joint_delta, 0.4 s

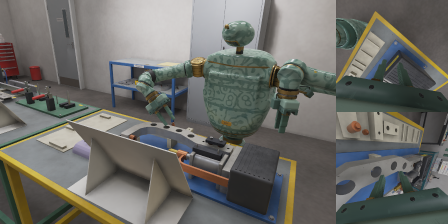R joints 77 55 -69 101 136 -77 39, 498 -162 136, -1 71 -70, -32 67 67, 38. L joints 104 65 -80 118 145 -128 40, 423 300 205, 0 0 -100, 87 50 0, 30. Torso joints 284. Base. Camera 1274 388 545, -76 -54 -36, -59 81 2

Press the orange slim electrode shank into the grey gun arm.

R421586576584520472190500 L500500500500500500501500
